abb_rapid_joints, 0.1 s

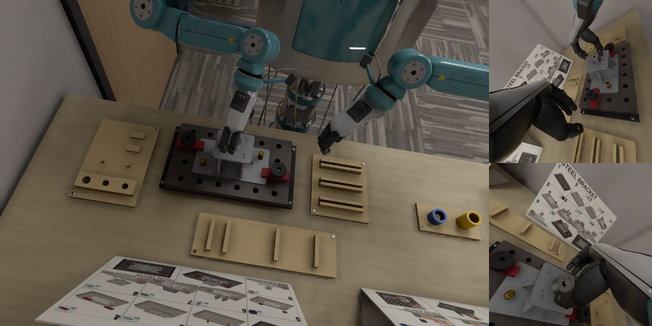R joints 19 43 -55 135 1 -100 78, 338 -200 153, 0 -2 -100, 95 -31 0, 52, tips 15 13 125, 22 80 126, 4 81 126. L joints 66 35 -96 129 30 -65 58, 326 27 184, 0 0 -100, -70 72 0, 26, tips 15 -26 124, 23 -67 125, 7 -67 125. Torso joints 475. Base. Camera 766 -187 800, -49 2 -87, -12 99 10
T_ROB_R: MoveAbsJ [19.0,42.7,-54.8,134.9,1.5,-100.1,78.3], vmax, fine, tool0;
T_ROB_R: g_MoveTo 52.4;
T_ROB_R: Set_thumb [15.2,13.2,124.5];
T_ROB_R: Set_index [21.5,80.4,125.5];
T_ROB_R: Set_middle [3.6,80.7,125.8];
T_ROB_L: MoveAbsJ [65.8,35.1,-96.2,128.7,29.6,-64.8,57.6], vmax, fine, tool0;
T_ROB_L: g_MoveTo 26.5;
T_ROB_L: Set_thumb [14.8,-26.0,124.2];
T_ROB_L: Set_index [23.2,-67.5,125.3];
T_ROB_L: Set_middle [6.8,-67.5,125.3];
Set_torso [474.6];
Set_base [0.0,0.0,0.0];

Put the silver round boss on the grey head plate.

T_ROB_R: MoveAbsJ [19.2,52.2,-49.6,138.3,10.5,-91.8,73.2], vmax, fine, tool0;
T_ROB_R: Set_thumb [15.3,13.0,124.6];
T_ROB_R: Set_index [21.5,80.5,125.5];
T_ROB_R: Set_middle [3.6,80.8,125.7];
T_ROB_L: MoveAbsJ [65.8,35.0,-96.2,128.7,29.6,-64.9,57.6], vmax, fine, tool0;
T_ROB_L: g_MoveTo 26.7;
T_ROB_L: Set_thumb [14.8,-25.7,124.1];
Set_base [0.0,-0.2,0.0];
